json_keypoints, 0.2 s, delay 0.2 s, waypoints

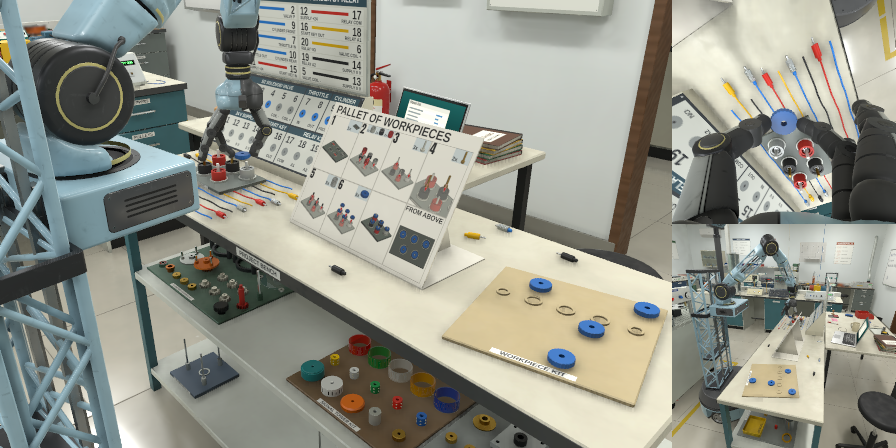R 591 295 138, -2 1 -100, -79 61 2, 34, tips 0 -29 176, 30 97 176, 0 28 178, -30 97 176. Base. Camera -310 -841 566, 68 62 -41, 67 -74 -1
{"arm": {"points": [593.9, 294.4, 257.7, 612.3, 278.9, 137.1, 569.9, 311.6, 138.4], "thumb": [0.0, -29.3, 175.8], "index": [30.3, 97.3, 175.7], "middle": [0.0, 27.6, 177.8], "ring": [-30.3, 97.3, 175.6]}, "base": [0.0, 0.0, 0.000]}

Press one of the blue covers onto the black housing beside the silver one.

{"arm": {"points": [672.6, 434.9, 252.3, 686.4, 424.5, 131.9, 654.8, 448.3, 132.7], "thumb": [0.0, -22.2, 174.3], "index": [30.3, 96.9, 175.9], "middle": [0.0, 17.9, 175.2], "ring": [-30.3, 97.0, 175.8]}, "base": [0.5, -0.1, 0.000]}
